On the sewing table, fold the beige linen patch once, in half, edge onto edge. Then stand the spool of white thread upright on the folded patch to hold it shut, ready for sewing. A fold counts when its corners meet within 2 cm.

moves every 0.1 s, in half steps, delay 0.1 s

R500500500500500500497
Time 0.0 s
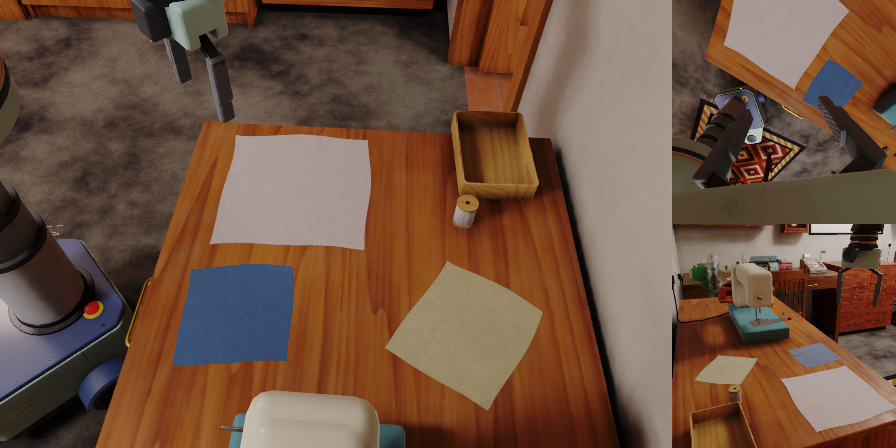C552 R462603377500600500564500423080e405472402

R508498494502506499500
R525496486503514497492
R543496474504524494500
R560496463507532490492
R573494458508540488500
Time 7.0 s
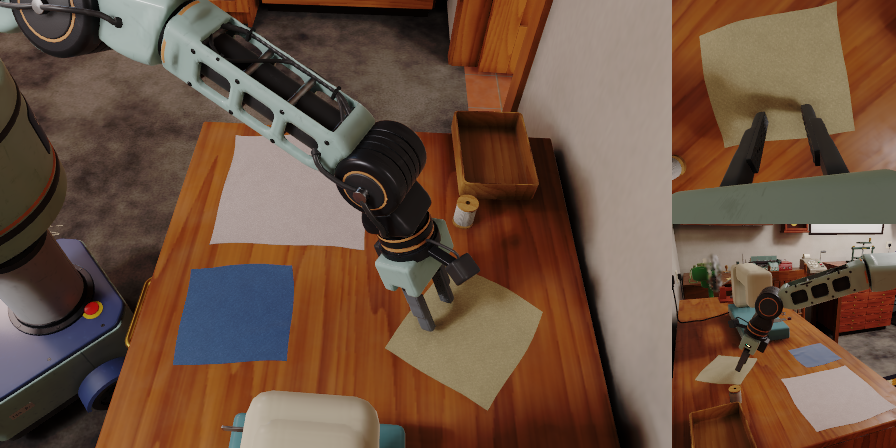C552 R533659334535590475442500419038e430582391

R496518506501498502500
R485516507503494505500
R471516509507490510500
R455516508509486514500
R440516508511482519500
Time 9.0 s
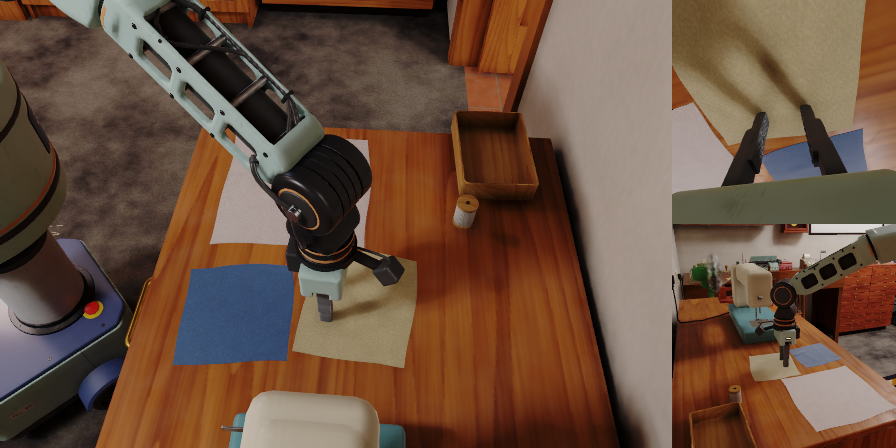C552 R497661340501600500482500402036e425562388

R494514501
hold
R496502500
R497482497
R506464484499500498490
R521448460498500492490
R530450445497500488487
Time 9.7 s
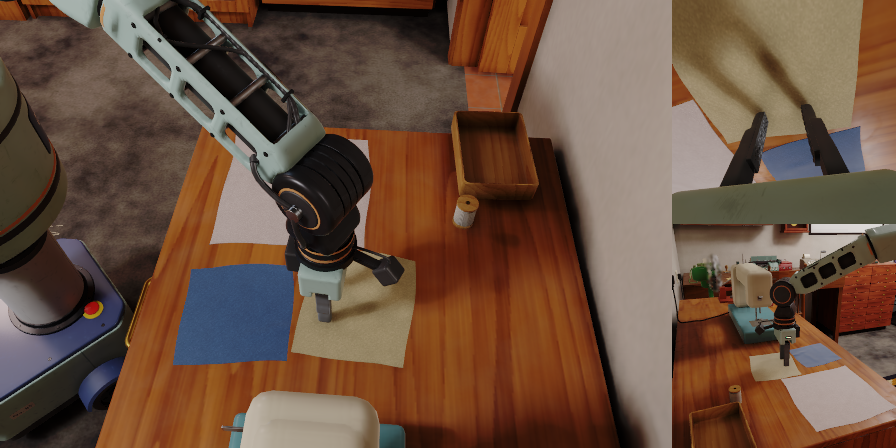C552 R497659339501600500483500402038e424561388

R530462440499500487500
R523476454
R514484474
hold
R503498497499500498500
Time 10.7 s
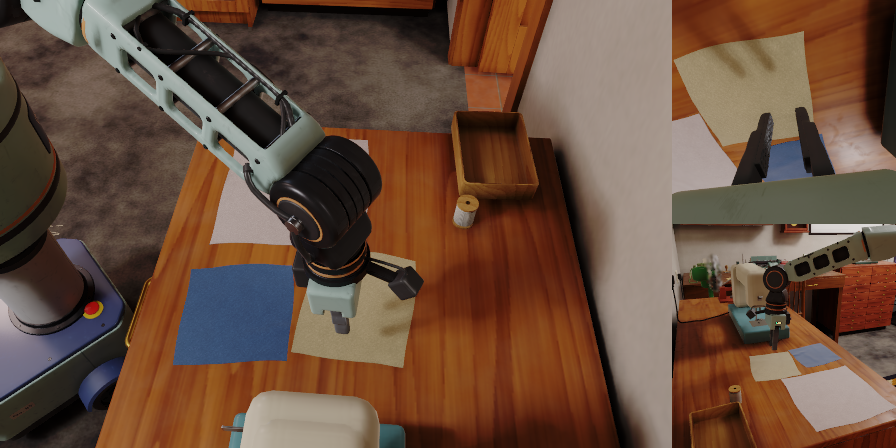C552 R502652329508600499483500401025e423565381

R501538455
R502544451502500504500
R501542464
R499538478
R500530491
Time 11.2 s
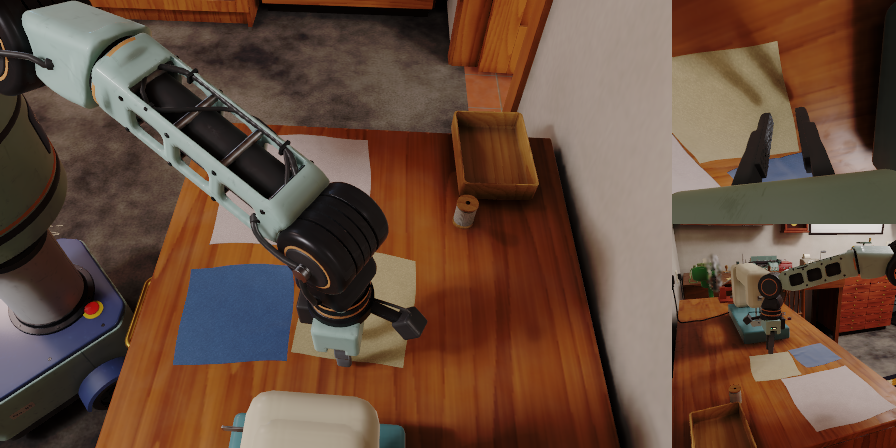C552 R502660321506600500483501401025e422582374

R500524496500500500497
R500520500
R499516503500502500494
R500516504
R500514504498500501496
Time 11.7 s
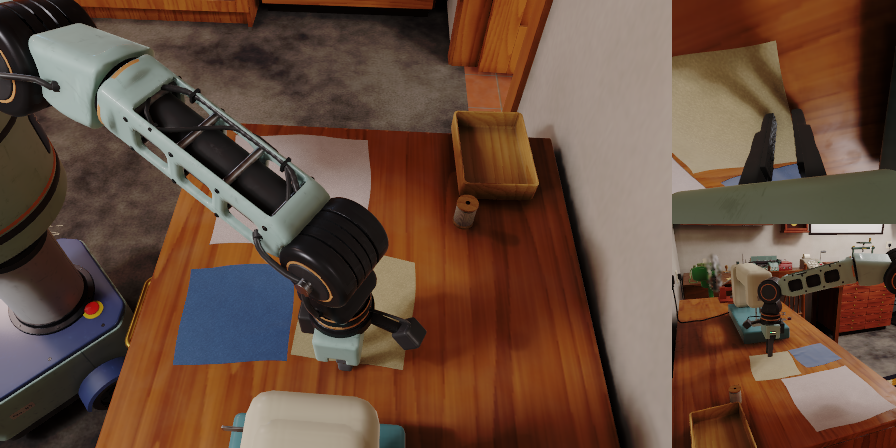C552 R503662321506600500483501402017e422585373

R501514506
R500512504498500501497
R501514506
hold
R501512506
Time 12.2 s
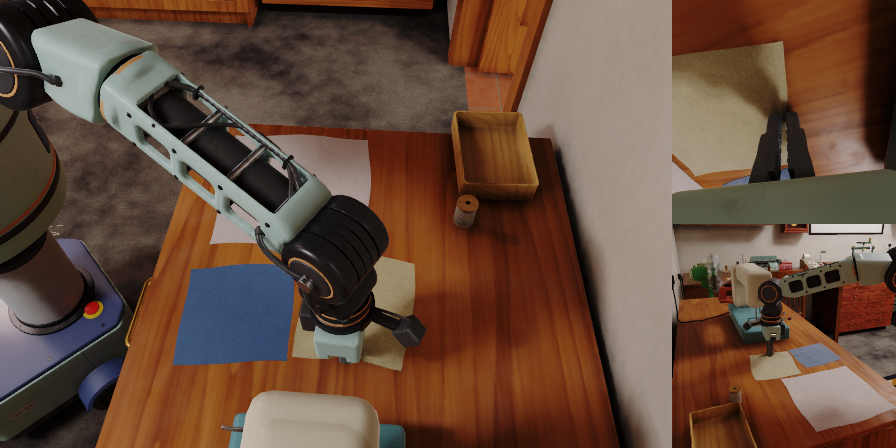C552 R503663322506600499482500402006e422584374

R502514508500500500497
hold
R502512508
R500514509
R501514511
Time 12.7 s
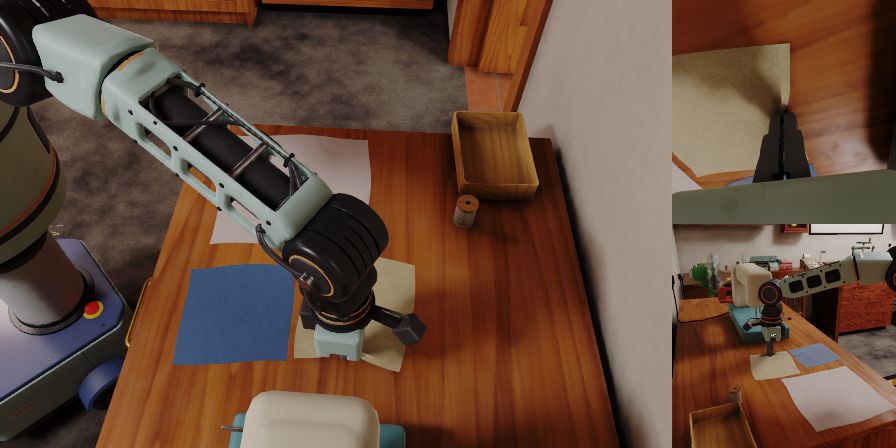C552 R503663323506600499482500402002e423583374

hold
R501512506
hold
hold
hold
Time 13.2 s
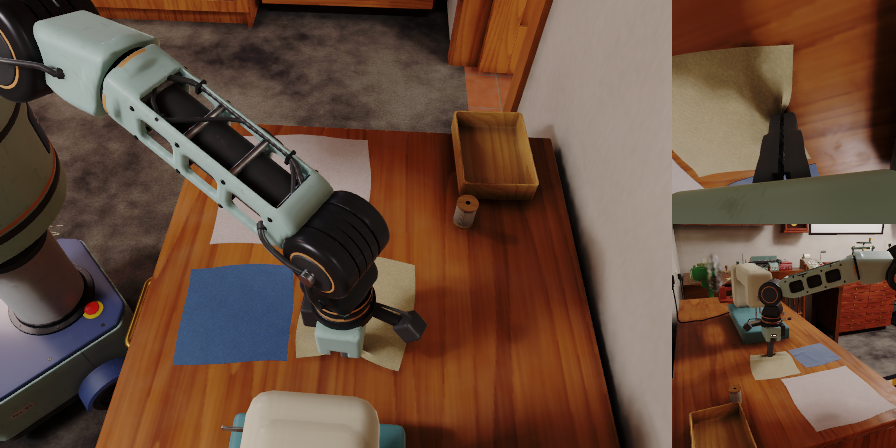C552 R503663323506600499482500402002e423583375

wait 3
R500498513
R503482525
R507458539
R508434545
R507422549496500500500
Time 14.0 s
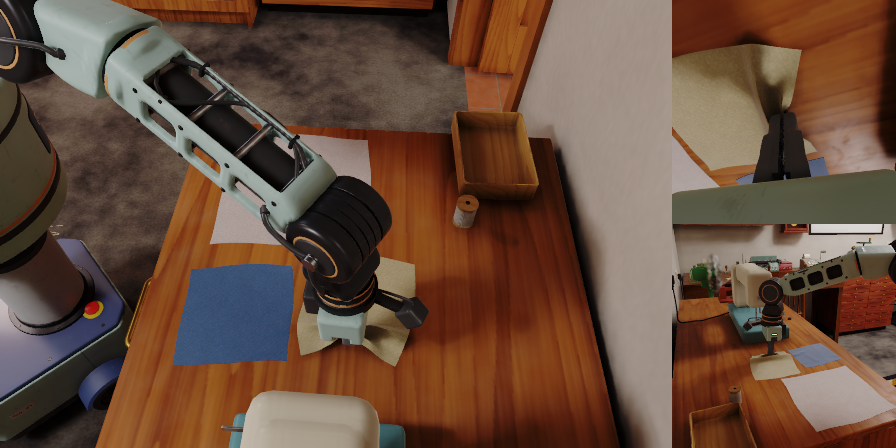C552 R504660327506600499482500402002e424578377

R507424554488500503500
R508430556476500505500
R509440558466500507500e518432611
R509458558455500508500e520446625
R510476555451500509500e523474630
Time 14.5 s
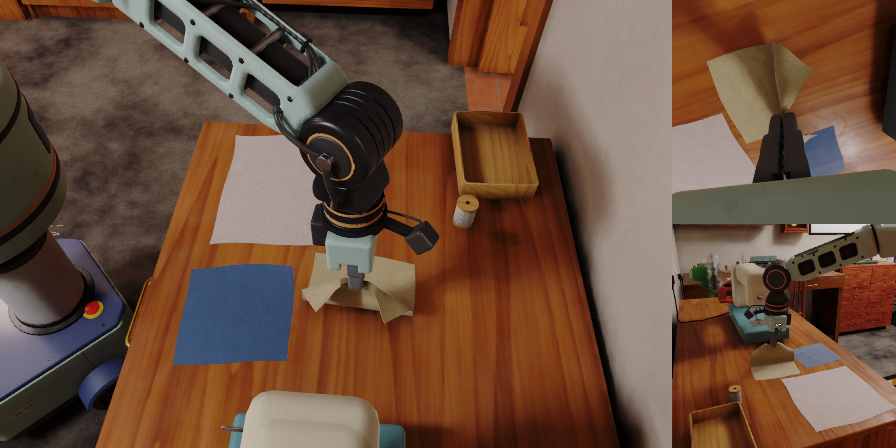C552 R506646339503598483483483403002e426559396

R509500553449500508500
R508520551449500508500
R507540549451500509500
R508550545455500508500
R506558532469500505500
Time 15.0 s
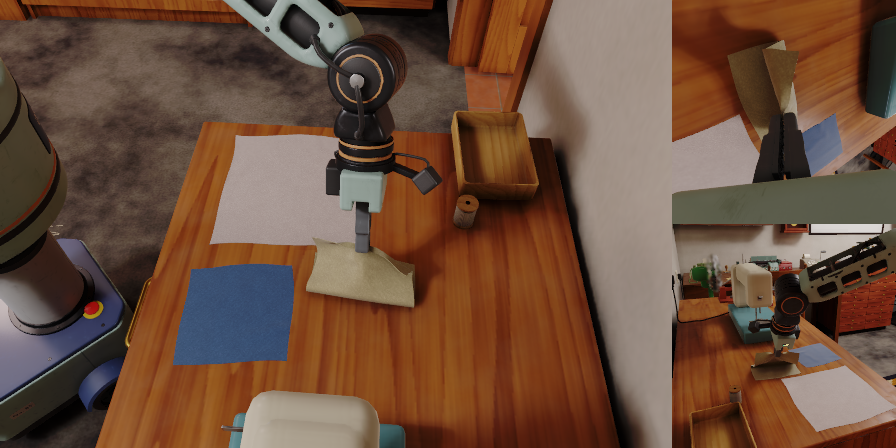C552 R508650350497587451485451414002e431564420

R504558518
R501542506492500502500
hold
hold
hold
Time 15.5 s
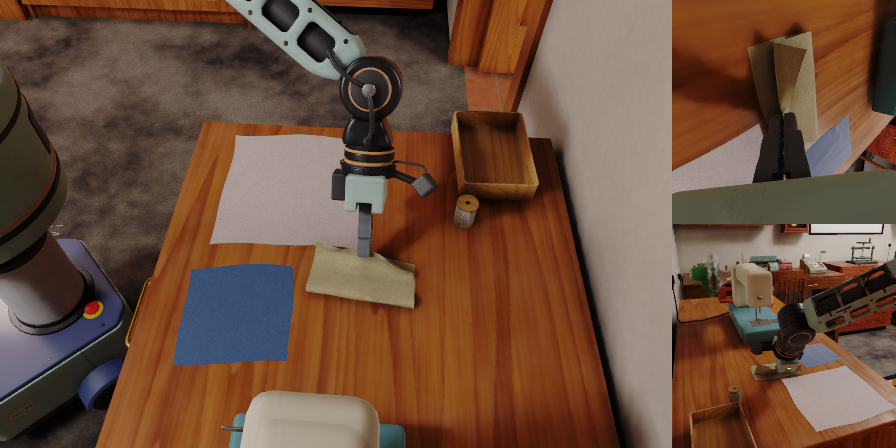C552 R508658352496583444486444419002e433571425

hold
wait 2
R499504498491500500500
R499508498481500502500
R499512498473498504500
R499512498471498504500
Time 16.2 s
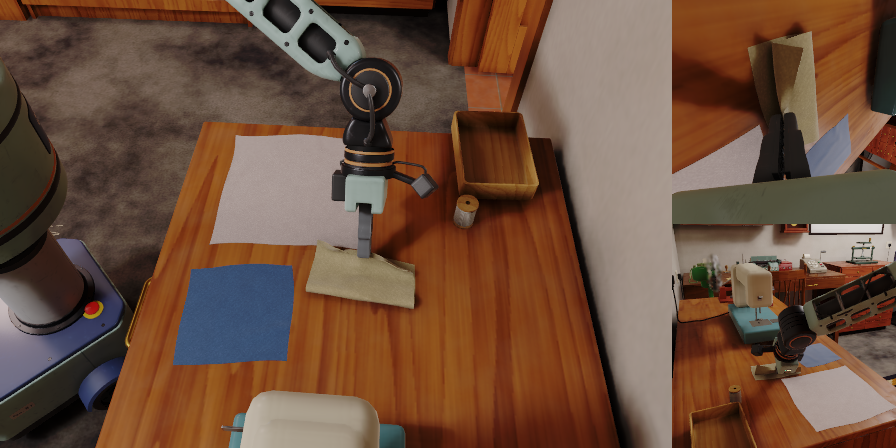C552 R508659352495579439486439422002e434574428

R498506496
R500504500487500501500
R498500496
hold
hold
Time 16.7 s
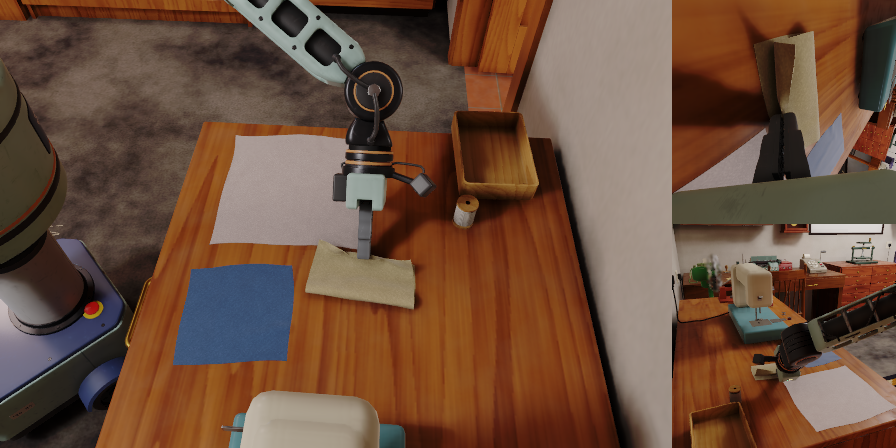C552 R508660352494572431487431429002e434579432

hold
R497502493
R496504486
R494504478501500502500
R495504476
R495504480
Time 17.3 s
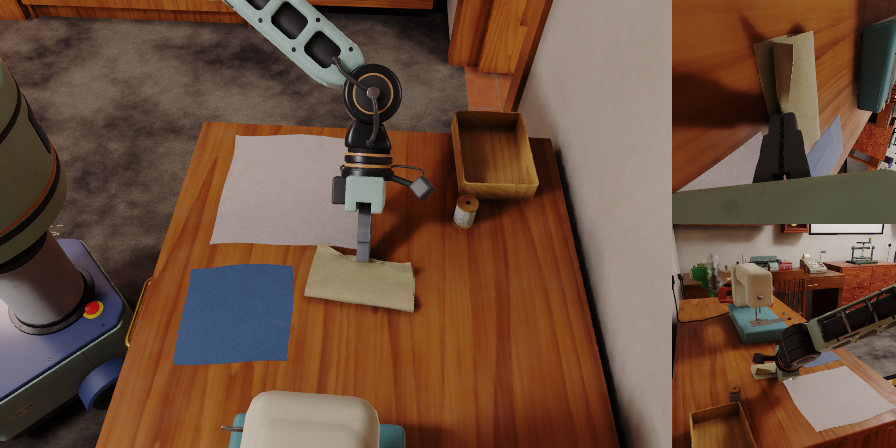C552 R508660350494572431488430429002e434579431

hold
hold
hold
R497492495
R495480489500498500500
R493478479500496500500
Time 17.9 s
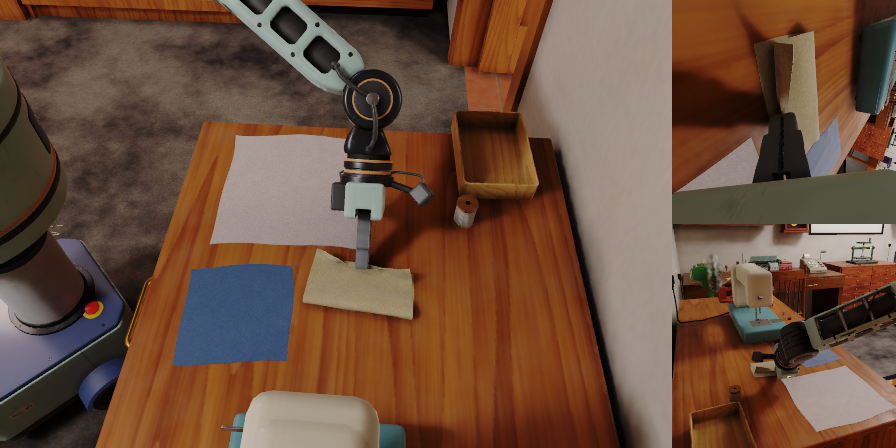C552 R507660348494572431488431429002e434579430

R492484473500494500500
R494504478
R497518488
R498520496
hold
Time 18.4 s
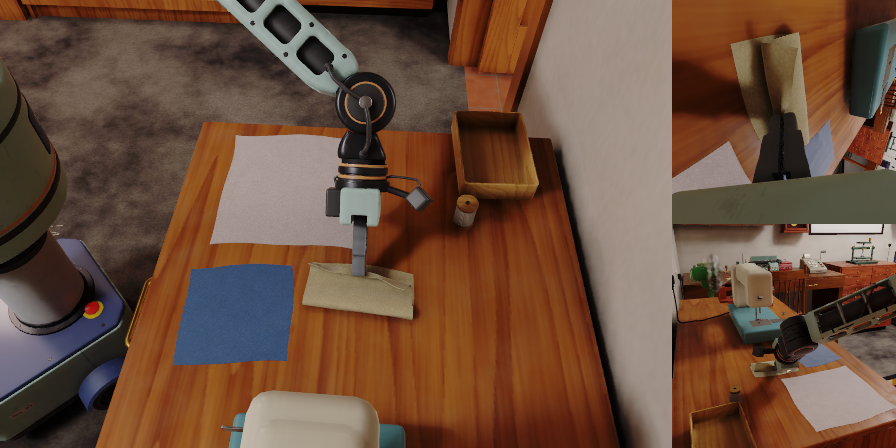C552 R506658344496572431490431429002e434576429

hold
hold
hold
R501500506
R500498515501500497500
R503498521
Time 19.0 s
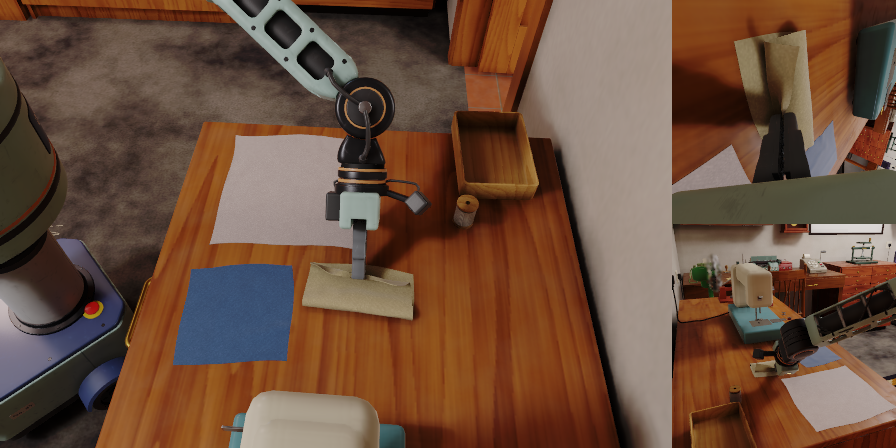C552 R506660344496572431490431429002e434577429

R502498523
hold
R499498507
hold
hold
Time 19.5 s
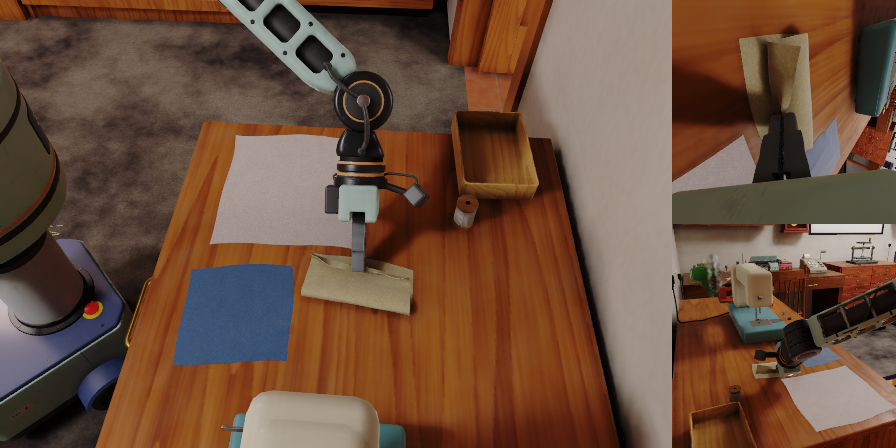C552 R506660347497572431489431428002e434576431

hold
hold
hold
hold
R500490500499500503500
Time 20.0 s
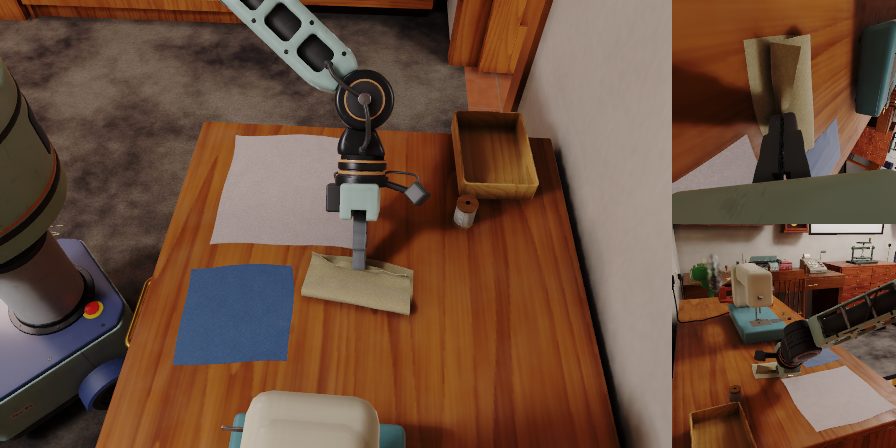C552 R507660347497572431489431428002e434576431

R502484504499502503500
R505480511499506503500
R507484519498510501500
R504494518
R501506513
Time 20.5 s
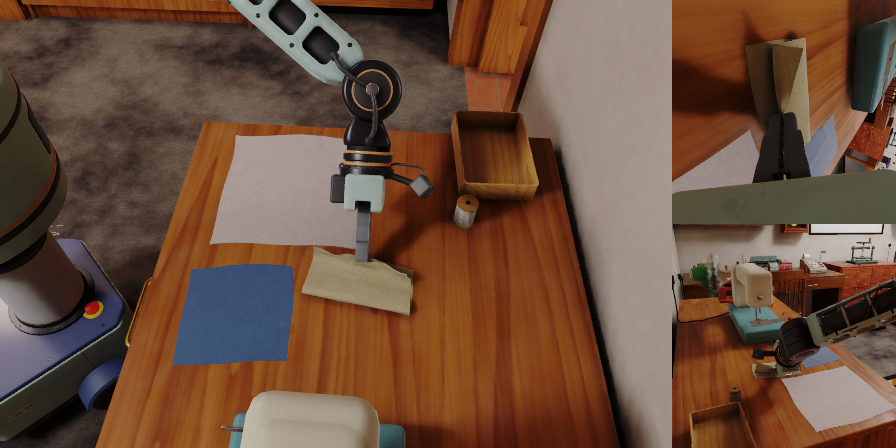C552 R507657349493572431488430429002e434577431

R501512506
R501516502
R500512500
hold
hold
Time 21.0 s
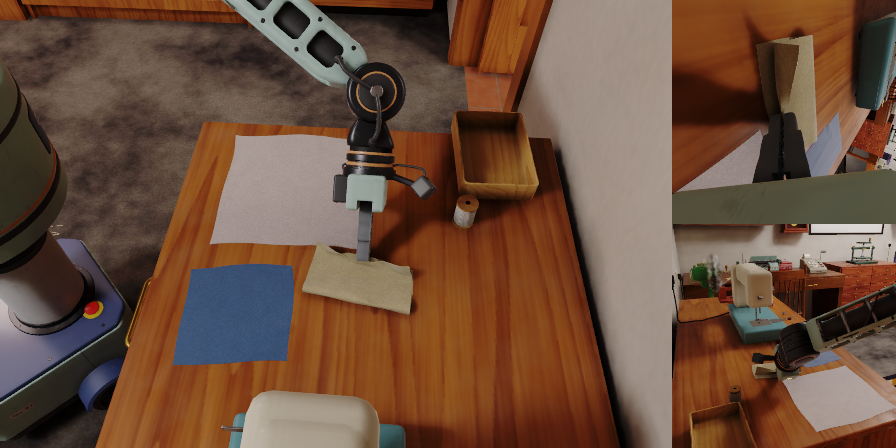C552 R508659350493571430487430430002e434579431

hold
R499492503502500499512
R498484505
R499484507
R498490505504500498500
R501500511514500498500
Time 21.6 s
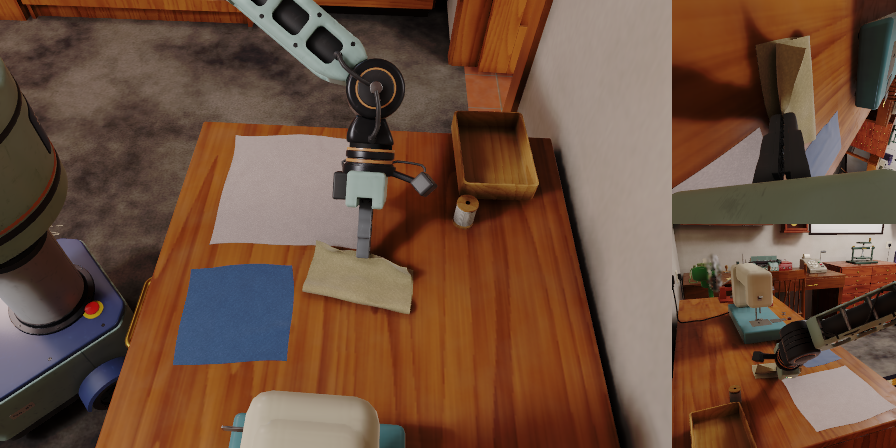C552 R508658351493572431487431429003e434577432

R503504516531500495500
R503504521542502492500
R505504524549502491500
R506498528550500490500
R506488528550500490510
